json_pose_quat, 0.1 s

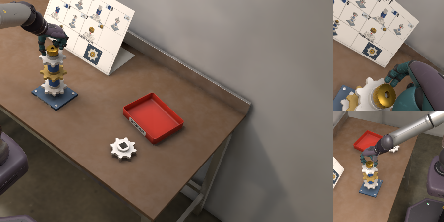R 504 138 243, -1 0 -100, 98 -18 -1, 55, tips 15 12 124, 24 82 126, 6 81 125, -10 40 66, -22 39 59. Camera -409 -765 1320, 63 28 -73, 54 -83 15
{"arm": {"position": [0.504, 0.138, 0.243], "rotation": [0.004, -0.769, -0.639, 0.004], "gripper": 0.055, "thumb": [0.015, 0.012, 0.124], "index": [0.024, 0.082, 0.126], "middle": [0.006, 0.081, 0.125], "ring": [-0.010, 0.040, 0.066], "little": [-0.022, 0.039, 0.059]}}

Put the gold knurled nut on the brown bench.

{"arm": {"position": [0.505, 0.138, 0.243], "rotation": [0.001, -0.898, -0.441, 0.002], "index": [0.023, 0.082, 0.126], "ring": [-0.010, 0.040, 0.065], "little": [-0.021, 0.039, 0.059]}}
